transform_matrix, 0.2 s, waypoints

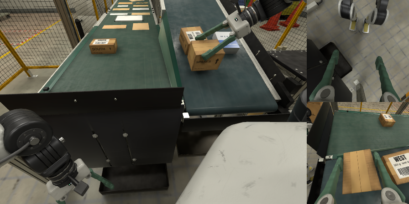R 466 -635 976, 64 42 -64, 68 -69 24, 102. L 456 -5 648, -38 0 -92, 0 100 0, 124. Camera 238 -62 1211, 48 -54 -69, -75 -66 0
right matrix: 0.345 0.683 0.644 0.466 0.590 -0.691 0.418 -0.635 0.730 0.236 -0.641 0.976; gripper: 0.102
left matrix: -0.924 0.001 -0.383 0.456 0.000 1.000 0.003 -0.005 0.383 0.003 -0.924 0.648; gripper: 0.124

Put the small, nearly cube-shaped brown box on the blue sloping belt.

right matrix: 0.333 0.687 0.645 0.428 0.605 -0.681 0.412 -0.668 0.723 0.253 -0.643 0.971; gripper: 0.096
left matrix: -0.924 0.001 -0.382 0.456 0.000 1.000 0.003 -0.005 0.382 0.003 -0.924 0.648
